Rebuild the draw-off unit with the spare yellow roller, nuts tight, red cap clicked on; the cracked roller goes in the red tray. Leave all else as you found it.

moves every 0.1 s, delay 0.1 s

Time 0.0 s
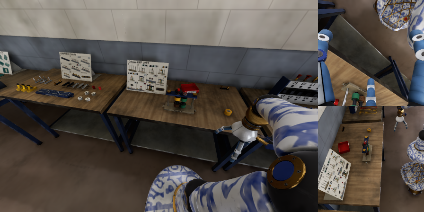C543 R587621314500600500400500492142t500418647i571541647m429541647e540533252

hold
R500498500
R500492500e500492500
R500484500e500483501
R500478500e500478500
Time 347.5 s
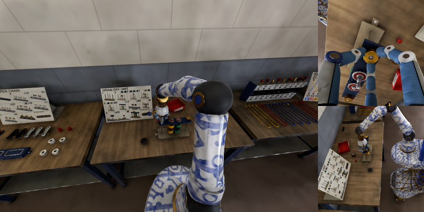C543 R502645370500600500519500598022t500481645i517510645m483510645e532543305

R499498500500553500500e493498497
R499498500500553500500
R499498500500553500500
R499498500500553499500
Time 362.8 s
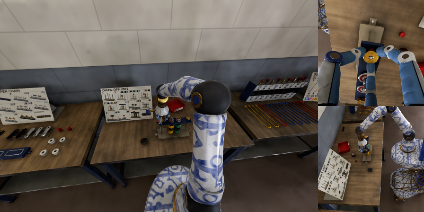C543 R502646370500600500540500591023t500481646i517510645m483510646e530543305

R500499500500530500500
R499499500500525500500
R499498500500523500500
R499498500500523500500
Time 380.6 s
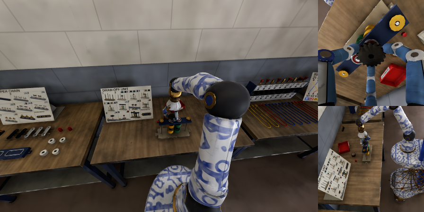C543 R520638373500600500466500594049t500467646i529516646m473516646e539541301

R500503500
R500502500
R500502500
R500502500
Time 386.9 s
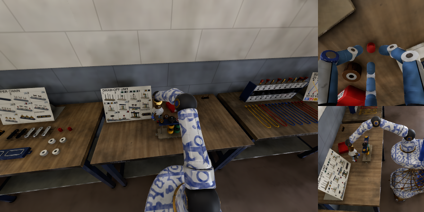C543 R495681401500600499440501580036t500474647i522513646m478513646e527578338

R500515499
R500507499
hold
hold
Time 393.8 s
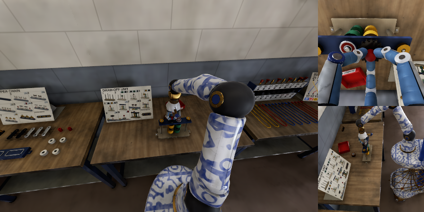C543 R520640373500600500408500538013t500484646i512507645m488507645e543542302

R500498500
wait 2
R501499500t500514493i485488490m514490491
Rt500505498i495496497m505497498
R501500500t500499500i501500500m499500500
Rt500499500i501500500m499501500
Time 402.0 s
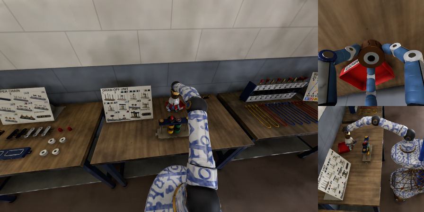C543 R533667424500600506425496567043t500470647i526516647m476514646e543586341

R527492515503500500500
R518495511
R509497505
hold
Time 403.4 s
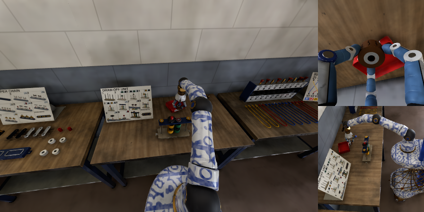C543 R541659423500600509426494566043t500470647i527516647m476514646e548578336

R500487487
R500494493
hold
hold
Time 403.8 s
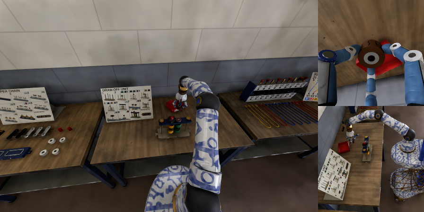C543 R541655418500600509425494566043t500470647i527516647m476514646e549573334

hold
B502500500
B509500500
B518500500
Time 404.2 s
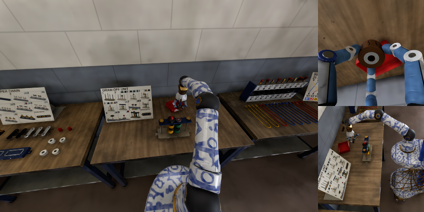C543 R541655419500600509425494566043t500470647i527516647m476514646e549574335

B526501500
B531501500
B534500500
B535500500
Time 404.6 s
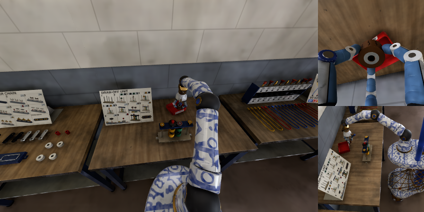C543 R541655419500600509425494566043t500470647i527516647m476514646e549574336

B532501500
B526501500
B518500500
B508500500
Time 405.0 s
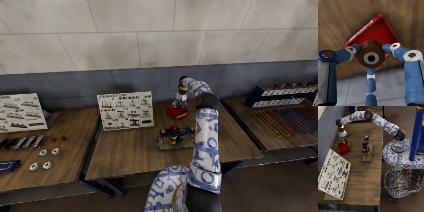C543 R541655418500600509425494566043t500470647i527516647m476514646e549574334

hold
hold
hold
hold
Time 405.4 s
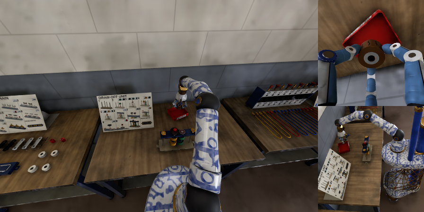C543 R541655419500600509425494566043t500470647i527516647m476514646e549574334

hold
R500505503
R501512509
R502522515
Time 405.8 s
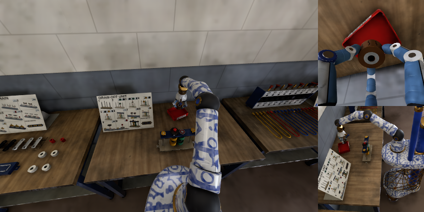C543 R541656420500600509425494566043t500470647i527516647m476514646e548576336

R503530520
R502532519
R501531514
R501529508
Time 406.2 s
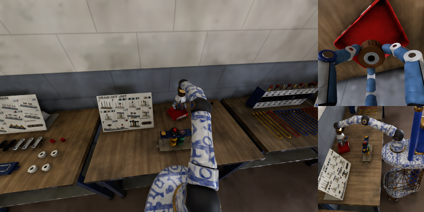C543 R542668427500600508426495567043t500470647i527516647m476514646e546591342

R501527503
R501522500
R500515500
R500510500
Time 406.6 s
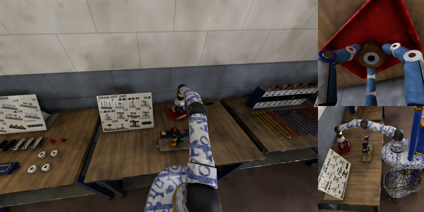C543 R542679428500600508425494566043t500470647i527516647m476514646e546597344

R500508500
hold
Rm511496496
hold
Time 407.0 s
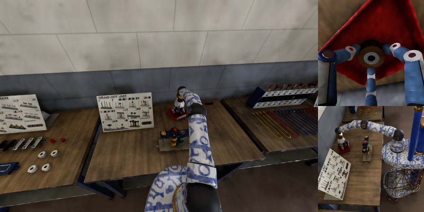C543 R542682428500600509425494566043t500470647i527516647m476514646e546598344

hold
R500500500t500505498i493496498m506498498
Rt500499500i499500500m500499500
Ri501500500m499500500
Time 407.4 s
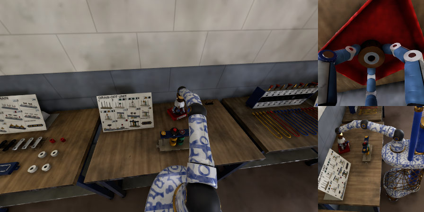C543 R542682428500600509425494566044t500470646i527516647m476515647e546598344

R500499500t500498500i501501500m499500500
R500498500t500498500i502501500m498501500
R500496500t500497500i502501500m498501500
R500490500t500493500i506503500m492505500
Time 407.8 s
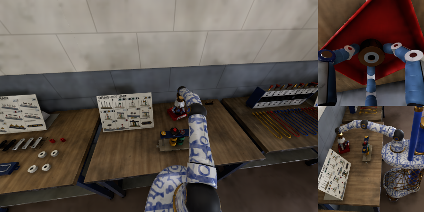C543 R542681428500600509425494566049t500467647i529518647m473516647e546598344

R500484499m493504500
R500475497
R500467494
R499464485499500500500
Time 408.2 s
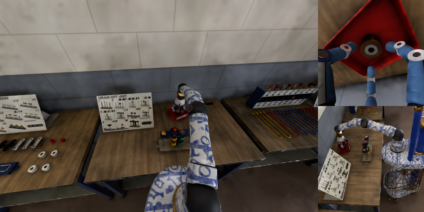C543 R542671427500600509426494566062t500461647i534520647m467520647e546590342

R498465475i500499499
R498467468498500500500
R498468465
R499473468498500500500
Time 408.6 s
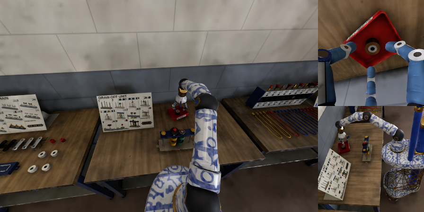C543 R541657415500600508425495566062t500461647i534519646m467520647e549571332

R499477473
R499484481
R499489488
R499495494
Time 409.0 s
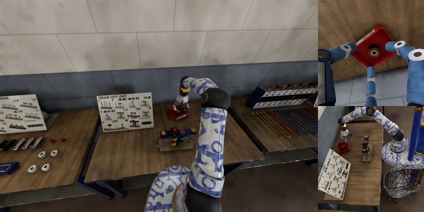C543 R541650406501600507425495566062t500461647i534519646m467520647e550561325

hold
R500500500499500500500
hold
hold
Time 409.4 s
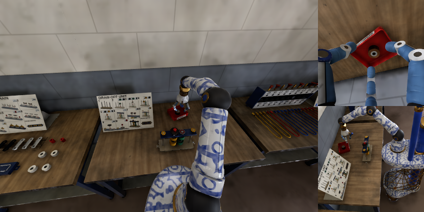C543 R541649406500600506425496567062t500461647i534519646m467520647e549561325

hold
hold
hold
hold
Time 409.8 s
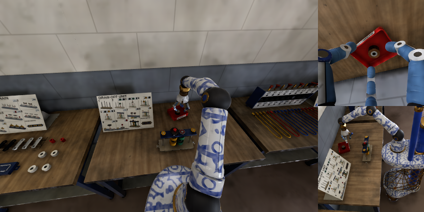C543 R541649406500600506425496567062t500461647i534519646m467520647e549561325

hold
hold
hold
hold
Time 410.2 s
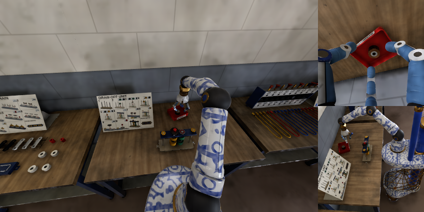C543 R541649406500600506425496567062t500461647i534519646m467520647e549561325

done
